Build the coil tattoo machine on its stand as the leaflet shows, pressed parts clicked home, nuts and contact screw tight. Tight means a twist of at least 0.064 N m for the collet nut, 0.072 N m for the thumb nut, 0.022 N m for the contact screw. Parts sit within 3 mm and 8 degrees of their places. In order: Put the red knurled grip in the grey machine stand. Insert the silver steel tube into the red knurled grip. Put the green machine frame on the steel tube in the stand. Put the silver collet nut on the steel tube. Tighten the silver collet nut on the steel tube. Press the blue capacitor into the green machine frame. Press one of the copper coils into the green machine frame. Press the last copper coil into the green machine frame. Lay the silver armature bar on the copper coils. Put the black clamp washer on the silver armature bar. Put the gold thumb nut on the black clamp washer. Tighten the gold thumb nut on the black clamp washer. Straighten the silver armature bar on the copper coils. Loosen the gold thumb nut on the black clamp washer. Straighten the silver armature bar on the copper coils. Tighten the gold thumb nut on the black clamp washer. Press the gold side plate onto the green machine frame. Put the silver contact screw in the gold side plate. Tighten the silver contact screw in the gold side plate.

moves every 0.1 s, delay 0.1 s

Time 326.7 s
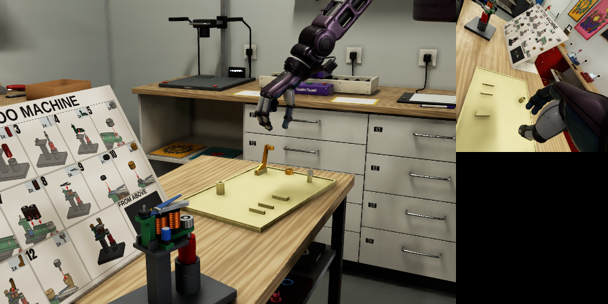C515 R531564525499600500403499476026t513520605i520559605m505559605r492534556l482532550e596469538

R514518532500514500500
R508512519501509500500
R505509511501506500500
R505508508500504500500
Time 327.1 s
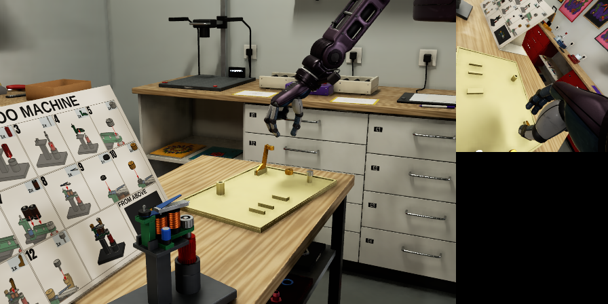C515 R536570535499600500400499491026t513520605i520559605m505559605r492534556l482532550e599473537

R505508509500504500500e485495504
R504508511501506499500
R504510514502507499500
R504514514501508499500
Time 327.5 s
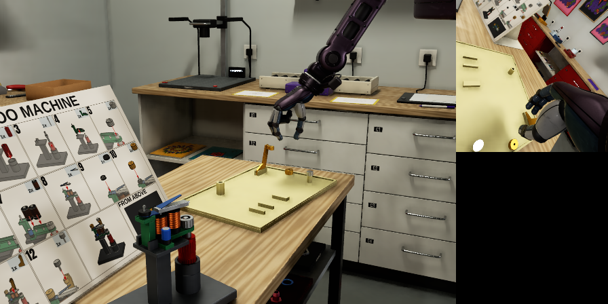C515 R538574540499600500400499498026t513520605i520559605m505559605r492534556l482532550e592471539

R504518512500508500500
R504522512500509500500
R504525511501509500500
R503525509501507500500
